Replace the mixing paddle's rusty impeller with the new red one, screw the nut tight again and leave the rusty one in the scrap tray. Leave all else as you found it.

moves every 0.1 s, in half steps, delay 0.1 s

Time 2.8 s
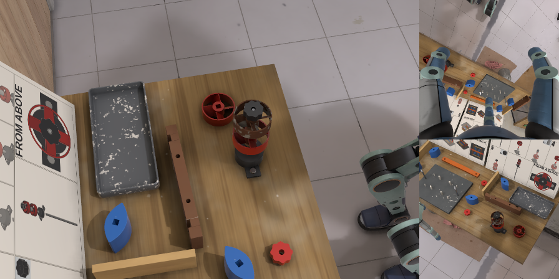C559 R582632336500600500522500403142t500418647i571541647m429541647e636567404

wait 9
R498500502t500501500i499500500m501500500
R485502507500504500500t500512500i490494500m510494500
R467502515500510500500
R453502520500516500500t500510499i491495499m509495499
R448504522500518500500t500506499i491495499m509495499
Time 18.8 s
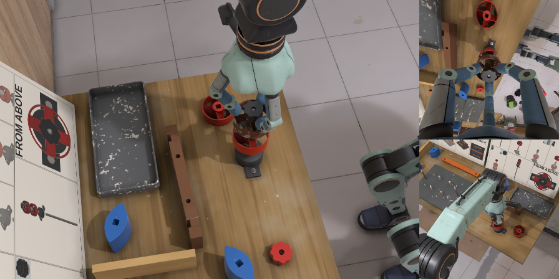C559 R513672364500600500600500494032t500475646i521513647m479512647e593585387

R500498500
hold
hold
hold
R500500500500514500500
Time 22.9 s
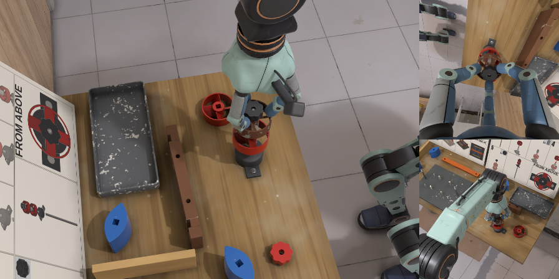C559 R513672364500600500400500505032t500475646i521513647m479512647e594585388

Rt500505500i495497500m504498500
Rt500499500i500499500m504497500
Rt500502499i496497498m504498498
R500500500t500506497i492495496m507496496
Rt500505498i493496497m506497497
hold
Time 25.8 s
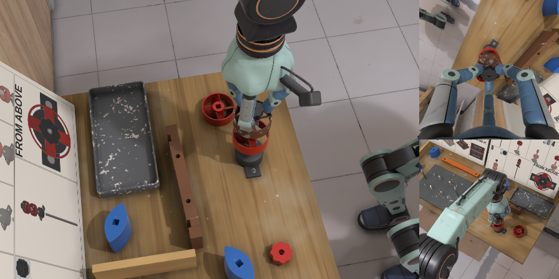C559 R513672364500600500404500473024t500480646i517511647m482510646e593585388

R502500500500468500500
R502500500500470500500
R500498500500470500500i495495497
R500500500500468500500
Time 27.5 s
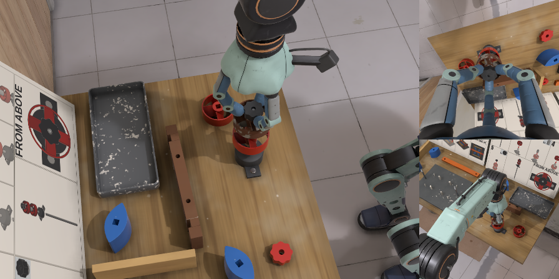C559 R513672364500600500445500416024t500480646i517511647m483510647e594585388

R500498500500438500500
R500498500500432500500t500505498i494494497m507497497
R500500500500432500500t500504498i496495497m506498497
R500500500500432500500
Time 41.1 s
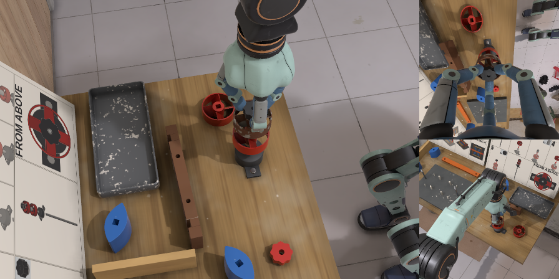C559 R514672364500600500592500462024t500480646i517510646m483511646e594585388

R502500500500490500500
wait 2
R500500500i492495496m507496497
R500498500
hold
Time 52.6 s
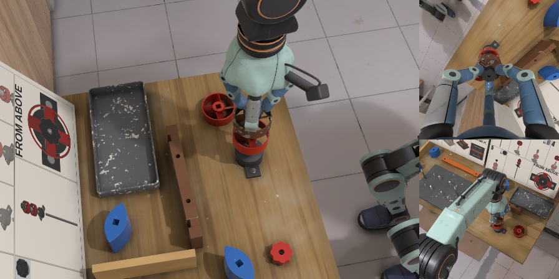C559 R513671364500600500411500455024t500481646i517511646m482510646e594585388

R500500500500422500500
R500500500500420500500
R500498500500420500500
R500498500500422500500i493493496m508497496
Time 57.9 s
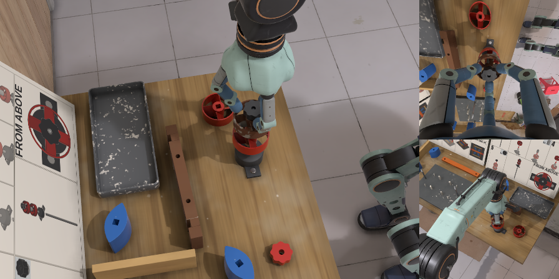C559 R513671364500600500597500477032t500476647i521512647m479512646e594585388

Ri501501500
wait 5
R500500500500514500500
R500500500500538500500
R500500500500556500500
R500500500500562500500
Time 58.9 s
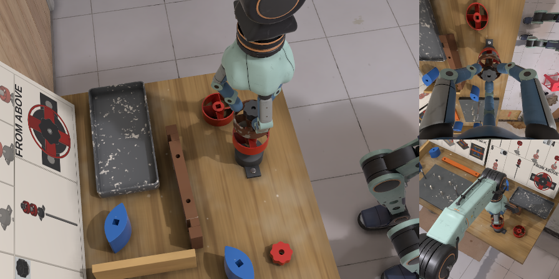C559 R513671364500600500594500465032t500476647i521513647m479512646e594585388

R500500500500562500500
R500500500500562500500
R500500500500562500500
R500500500500562500500
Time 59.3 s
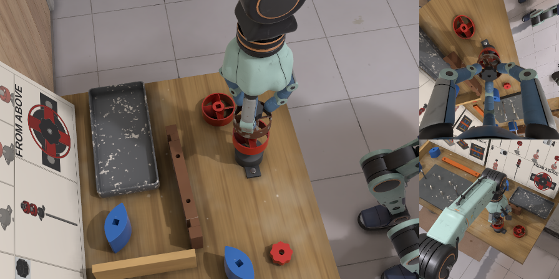C559 R513671364500600500568500426032t500476647i521513647m479512646e594585388

R500500498500560500500
R500500498500562500500
R500500500500562500500
R500500502500560500500
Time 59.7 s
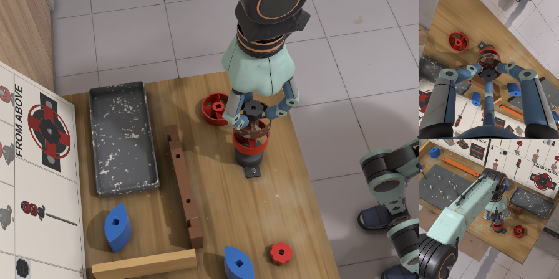C559 R513671364500600500527500404032t500476647i521513647m479512646e594585388

R500500502500560500500
R500500500500562500500
R500500500500562500500
R500500500500562500500
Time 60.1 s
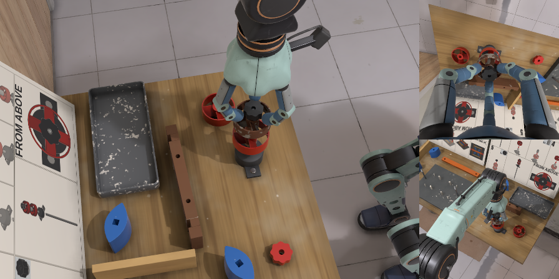C559 R513671364500600500481500402032t500476647i521513647m479512646e594585388

R500500500500562500500
R500500498500560500500
R500500498500560500500
R500500500500562500500
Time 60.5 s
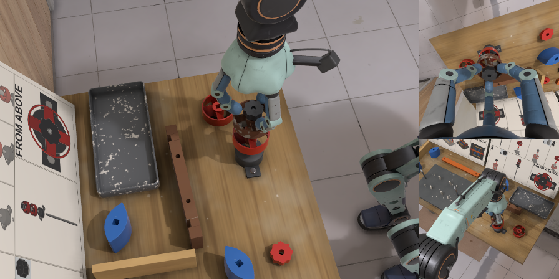C559 R513671364500600500439500421032t500476647i521513647m479512646e594585388

R500500502498562500500
R500500502498562500500
R500500500500560500500
R500500498500562500500
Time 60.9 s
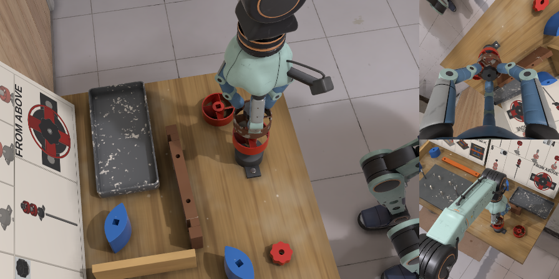C559 R513671364500600500410500456032t500476647i521513647m479512646e594585388

R500500500500562500500
R500500500500562500500
R500500500500562500500
R500500500500548500500
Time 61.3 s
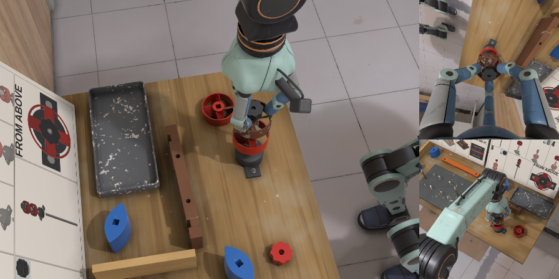C559 R513671364500600500400500501032t500476647i521513647m479512646e594585388

R500500500500522500500
hold
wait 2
R500500502
hold
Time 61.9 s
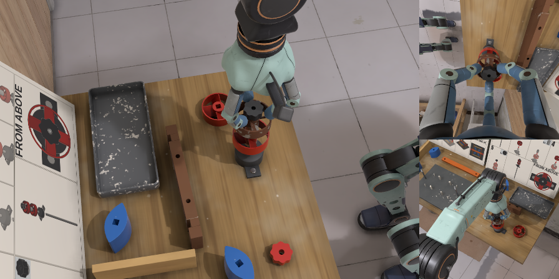C559 R513671364500600500403500523032t500476647i521513647m479512646e594585388

hold
hold
Rt500505500i495497500m503498501
hold
Rt500505500i495497500m504497500
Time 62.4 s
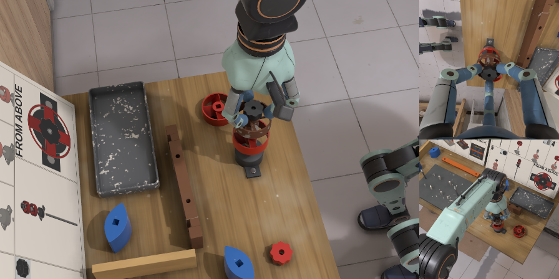C559 R513671364500600500403500523028t500478647i519511647m480511647e594585388

Rt500501500i500499500m505497500
Rt500502499i497498499m502499499
Rt500505498i493496497m506497497
Rt500507497i492495496m507496496
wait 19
R500500500500482500500
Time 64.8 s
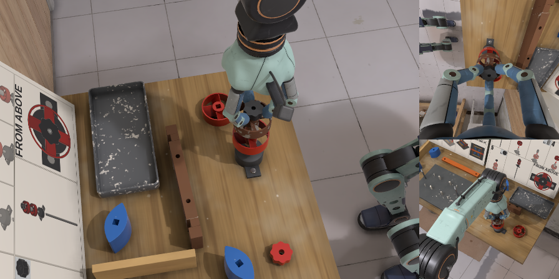C559 R513671364500600500403500523024t500480647i518511647m483510647e594585388

R500500500500452500500
R500500500500428500500
R500500500500422500500
R500500500500422500500
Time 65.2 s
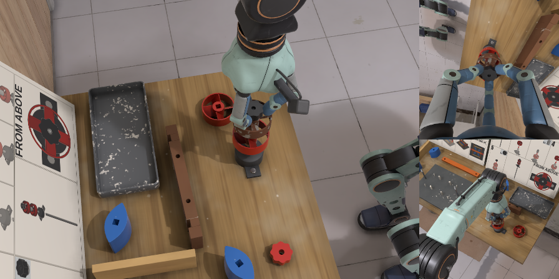C559 R513671364500600500400500491024t500480647i517511647m483510647e594585388

R500500500500420500500i492494496m508496496
R500500500500420500500t500507497i491493496m509496496
R500500500500422500500m509495496
R500500500500420500500
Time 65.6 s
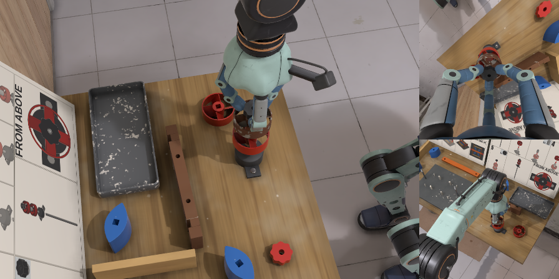C559 R513671364500600500423500437024t500480647i517511647m483510647e594585388

R500500500500420500500
R500500500500422500500
R500500500502422500500
R500500500502420500500
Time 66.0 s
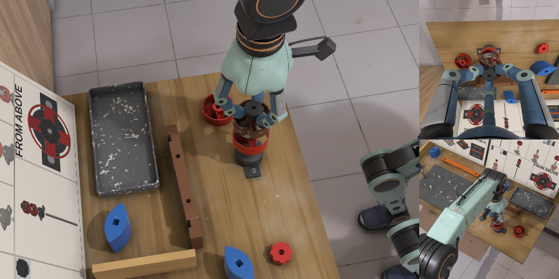C559 R513671364500600499472499404023t500480647i517511647m483510647e594585388

R500500500500420500500i492493496m508496496
R500498500500420500500i492492496m509496496
R500498500500422500500
R500500500500422500500
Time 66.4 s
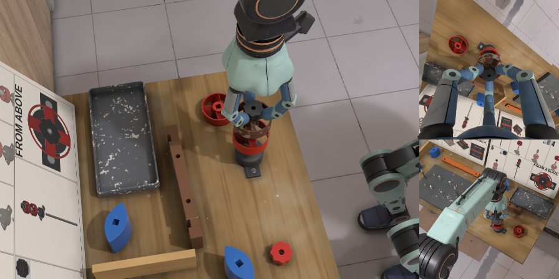C559 R513671364500600500531500405024t500480647i517511647m483510647e593585387

R500500500500420500500
R500500500500420500500
R500500500500422500500
R502498500500422500500
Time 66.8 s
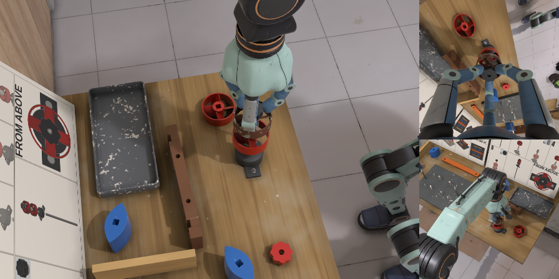C559 R513671364501600500579500439023t500480647i517511647m483510646e593586387

R500498500500438500500
R500500500500470500500
hold
hold
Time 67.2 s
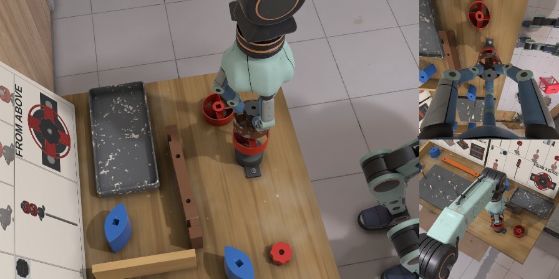C559 R513671364501600500597500477024t500480647i517510647m483510646e593586387

R500500500500500500500
hold
R500498500
hold
hold
R500496500
hold
R500500500
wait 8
Rt500508497i490494495m508495496
hold
hold
hold
Rt500507498i492495497m507496497
Rt500506498i493495497m506496497
hold
hold
Rt500503499i496498499m503498499
Rt500501500i499500500m501500500
Rt500498500i502501500m498501500
Rt500496500i504502500m496502500
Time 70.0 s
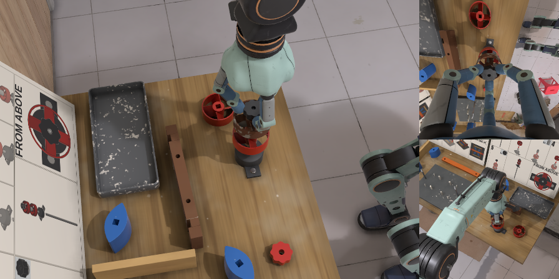C559 R513671364500600500597500477025t500479647i518511648m482511647e593585387

Rt500496500
Rt500497500m498501500
Ri501500499
Rt500500499
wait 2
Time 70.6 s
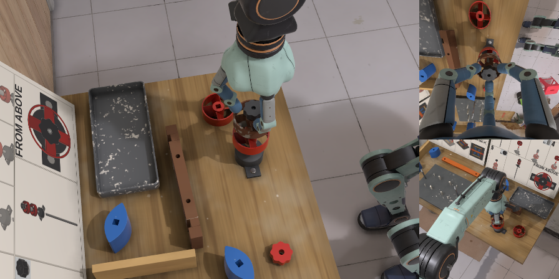C559 R513671364501600500597500477033t500475646i522513647m479512647e593585387

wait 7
R500500500500514500500
R500500500500538500500
R500500500500556500500
R500500502500562500500
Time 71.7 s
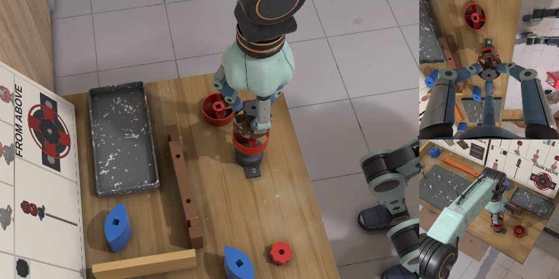C559 R513671364501600500591500459033t500475646i522513647m479512647e593585387

R500500502500560500500
R500500500500560500500
R500500500500562500500
R500500500500562500500
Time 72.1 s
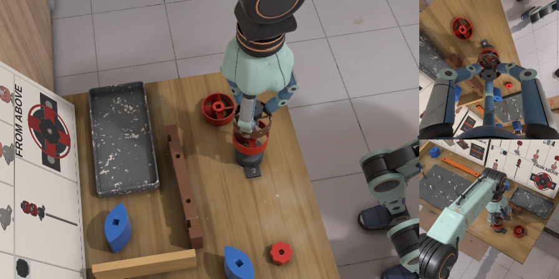C559 R513671364501600500563500423033t500475646i522513647m479512647e593585388

R500500500500562500500
R500500500500562500500
R500500500500562500500
R500500500500560500500
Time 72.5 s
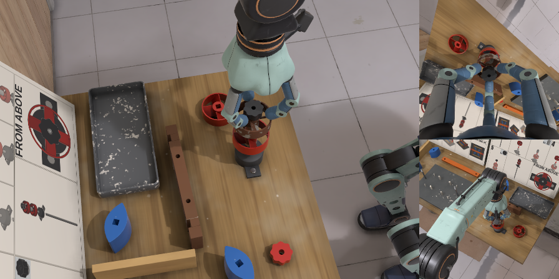C559 R513671364500600500521500402033t500475646i522513647m479512647e594585388

R498500500500560500500
R498500500500562500500
R500500500500562500500
R500500500500562500500
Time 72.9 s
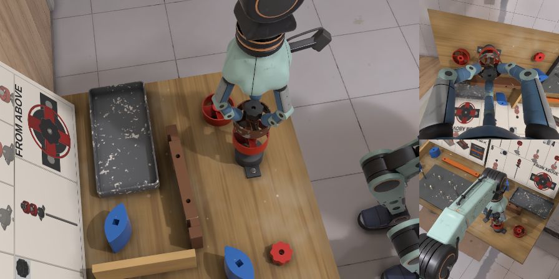C559 R513671364500600500475500403033t500475646i522513647m479512647e593585388

R500500500500560500500
R500500500500562500500
R502500500500562500500
R502500500498562500500
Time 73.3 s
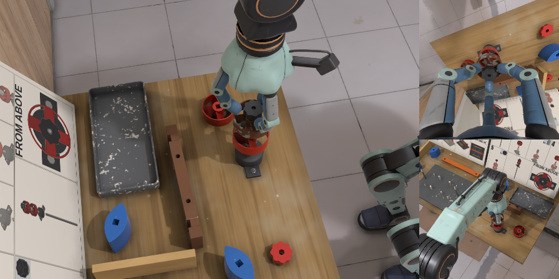C559 R513671364500600500434500425033t500475646i522513647m479512647e594585388

R500500500498560500500
R500500500500560500500
R500502500500562500500
R500500500500562500500
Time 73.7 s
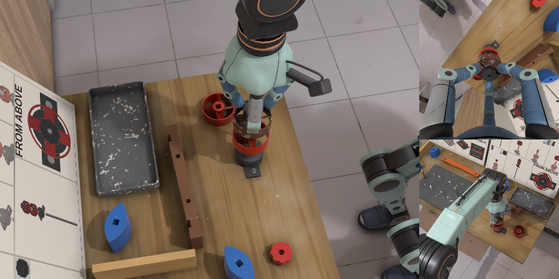C559 R513671364500600499408499461033t500475646i522513647m479512647e594585388

R500500500500562500500
R500500500500562500500
R500500500500560500500
R500500500500548500500
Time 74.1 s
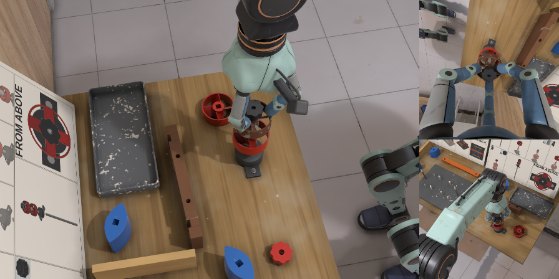C559 R513671364499600500400499507033t500475646i522513647m479512647e594585388

R500500500500524500500
hold
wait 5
Rt500505500i496497500m505497500
hold
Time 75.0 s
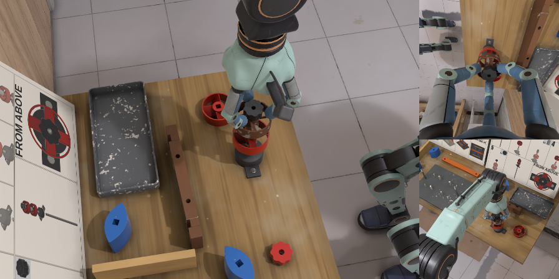C559 R513671364499600500403499523033t500475646i521513647m479512647e594585388

Rt500505500i496497500m505497500
Rt500500501i495497500m501499499
Rt500503499i496498498m505497498
Rt500506497i492496496m509495495
Rt500505498i494497497m507496497
R502500500t500504498
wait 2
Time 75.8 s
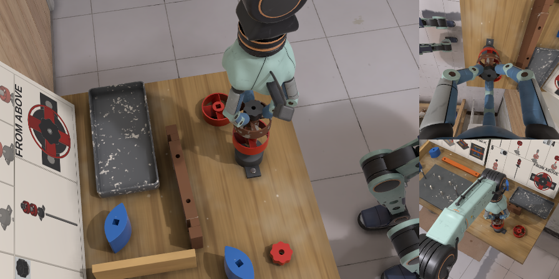C559 R513671364499600500403499523024t500480646i518511646m483510647e594585388

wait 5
R500500500
Rt500504498i494496497m507495497
Ri495497497
hold
Rt500504499
Rm506496497
hold
hold
R500500498500494500500
R500500498500480500500
R500500500500472500500
R500500500500476500500
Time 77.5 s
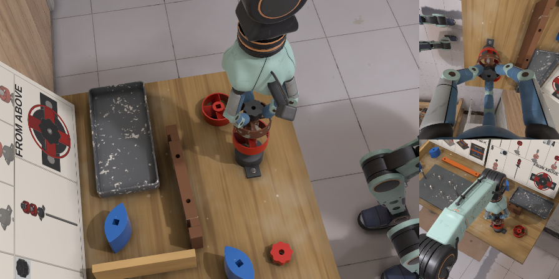C559 R513671364499600500401499516024t500480646i517511646m482510647e594585388

hold
Ri495495498m508497497
hold
Rt500505498
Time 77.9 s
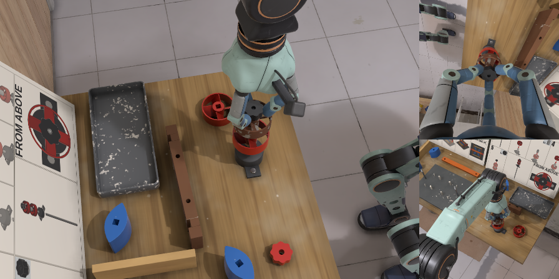C559 R513671364499600500400499506024t500480646i517511646m483510647e594585388

hold
hold
R500498500t500504498i495496498m507497497
hold
hold
R500496500t500505498i494496497m508496497
Rt500504498i495496497m507497497
R500500500
Rt500505498m508496497
hold
hold
hold
hold
Rt500504499i495496498m506497497
hold
hold
Ri495497498m506496497
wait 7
Rt500502499i497498499m503498499
Rt500499500i499500500m501500500
Rt500498500i502501500m498501500
Rt500497500i503502500m497502500
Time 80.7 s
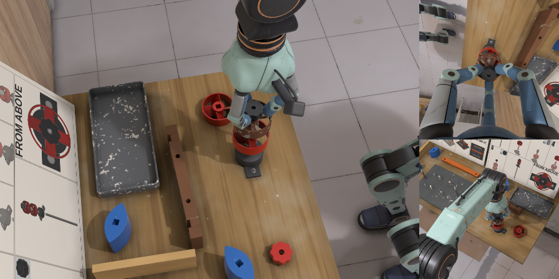C559 R513671364499600500400499506026t500478647i518511647m482510647e594585388

hold
Ri501500500m498501500
hold
hold
Ri501500500
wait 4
